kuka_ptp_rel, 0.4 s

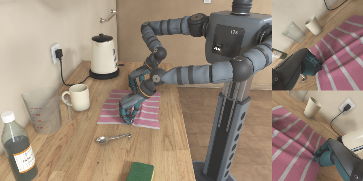R joints 63 72 -88 133 32 -93 114, 364 -287 15, 1 0 -100, 68 -73 1, 0, tips 15 37 125, 21 49 125, 5 48 126, -12 47 122, -28 49 109. L joints 80 -1 -98 57 -105 42 -163, 533 -131 15, 0 0 -100, -68 74 0, 0, tips 15 -38 125, 21 -51 126, 4 -48 126, -12 -47 122, -27 -49 110. Torso joints 784. Camera 982 429 519, -58 -67 -47, -76 65 1

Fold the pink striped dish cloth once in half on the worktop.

R: PTP_REL {A1 0.93, A2 0.55, A3 0.94, A4 1.08, A5 1.37, A6 -1.06, A7 -0.62}
R: SET_middle({middle_x 0.6, middle_y -0.3, middle_z -1.1})
L: PTP_REL {A1 1.06, A2 0.60, A3 0.21, A4 1.60, A5 -0.05, A6 0.84, A7 0.99}
L: GRIP(0.6)
